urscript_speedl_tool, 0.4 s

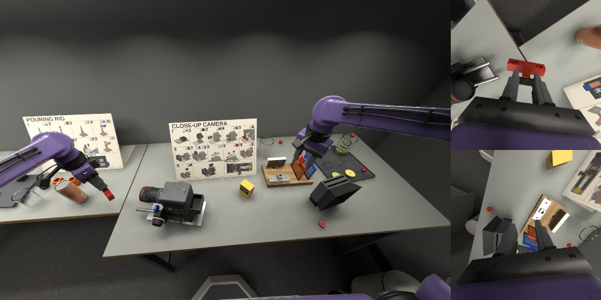R 283 425 359, 1 100 -1, -68 1 74, 37. L -491 512 320, 6 100 -1, -79 5 61, 29. Base. Camera 1536, 0 71 70, 100 0 0

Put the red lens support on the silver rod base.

speedl(in_tool([0.000, 0.000, 0.000, 0.00, 0.00, 0.00]), a=5) # right
rq_move(153) # right
speedl(in_tool([-0.057, -0.098, 0.116, 0.10, -0.14, 1.54]), a=5) # left
rq_move(203) # left
set_base([0.000, 0.000, 0.000])
